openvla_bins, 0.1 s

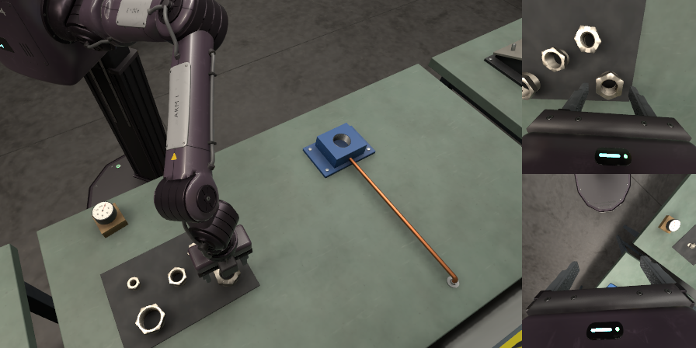R -639 -146 636, 0 56 83, 94 29 -20, 110. L -75 197 753, 0 55 83, 89 -38 25, 72. Base. Camera 1642, 0 -56 -83

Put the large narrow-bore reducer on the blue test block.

128 128 128 128 128 128 255 129 130 132 128 128 128 167 128 128 128
